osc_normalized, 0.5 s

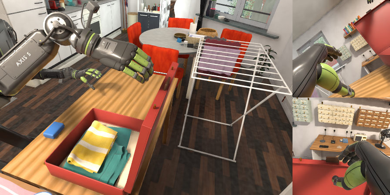R 563 -554 491, 62 9 -78, 51 -80 32, 42, tips 15 18 124, 21 75 125, 4 75 125, -12 75 122, -28 77 109. L 473 -6 152, 62 -62 -48, -33 34 -88, 91, tips 15 6 124, 21 -100 126, 4 -99 126, -12 -100 122, -28 -99 105. Base. Camera 401 -978 724, 32 74 -59, 93 -37 3

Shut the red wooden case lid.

[0.271, -0.178, 0.011, 0.122, 0.061, 0.070, 0.12, 0.000, 0.000, 0.000, 0.000, 0.000, 0.000, 0.000, 0.000, 0.000, 0.000, 0.000, 0.000, 0.000, 0.000, 0.000, 0.000, 0.000, 0.000, 0.000, 0.000, 0.000, -0.88, 0.000, 0.000, 0.000, 0.000, 0.000, 0.000, 0.000, 0.000, 0.000, 0.000, 0.000, 0.000, 0.000, 0.000, 0.000, 0.000, 0.000, 0.000]
